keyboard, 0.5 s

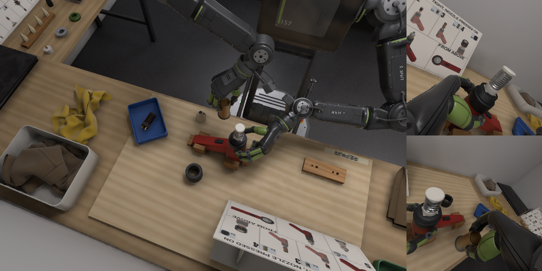R 37 780 475, 0 100 0, -95 0 -32, 28, tips 16 24 125, 24 66 126, 6 67 125, -10 43 56, -22 42 51. L 82 835 360, -94 34 7, 7 0 100, 53, tips 15 -14 125, 23 -80 126, 6 -83 125, -10 -43 56, -22 -42 51. Camera 962, -4 91 42, 100 4 0

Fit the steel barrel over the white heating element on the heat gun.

R> d13 r102 s41 x15 L> x15
